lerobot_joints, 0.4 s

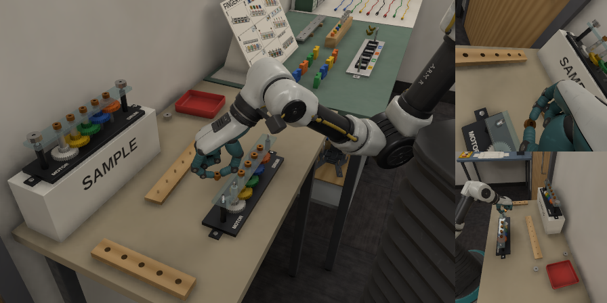R joints 8 11 119 7 -88 9, 455 -280 103, 0 0 -100, 100 -8 0, 4, tips 18 33 106, 19 59 108, 6 45 62, -10 42 56, -22 42 51. Torso joints 371. Base. Camera 605 302 608, -23 -77 -59, -96 28 0
{"j1.pos": 7.7, "j2.pos": 11.5, "j3.pos": 119.4, "j4.pos": 7.0, "j5.pos": -88.4, "j6.pos": 9.3, "grip.pos": 4, "thumb_x.pos": 17.7, "thumb_y.pos": 33.2, "thumb_z.pos": 106.2, "index_x.pos": 18.5, "index_y.pos": 58.7, "index_z.pos": 107.7, "middle_x.pos": 6.5, "middle_y.pos": 45.1, "middle_z.pos": 62.3, "ring_x.pos": -10.0, "ring_y.pos": 42.3, "ring_z.pos": 56.2, "little_x.pos": -21.7, "little_y.pos": 41.5, "little_z.pos": 51.4, "t1.pos": 370.6, "forward.pos": 0.0, "left.pos": 0.0, "turn_left.pos": 0.0}

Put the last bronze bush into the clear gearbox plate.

{"j1.pos": -0.6, "j2.pos": 16.5, "j3.pos": 125.1, "j4.pos": 10.1, "j5.pos": -85.8, "j6.pos": 13.2, "grip.pos": 0, "thumb_x.pos": 18.1, "thumb_y.pos": 35.4, "thumb_z.pos": 104.3, "index_x.pos": 18.6, "index_y.pos": 54.0, "index_z.pos": 105.1, "middle_x.pos": 6.5, "middle_y.pos": 44.3, "middle_z.pos": 62.8, "ring_x.pos": -10.6, "ring_y.pos": 41.8, "ring_z.pos": 56.6, "little_x.pos": -20.9, "little_y.pos": 40.6, "little_z.pos": 52.2, "t1.pos": 370.6, "forward.pos": 0.0, "left.pos": -0.1, "turn_left.pos": 0.0}
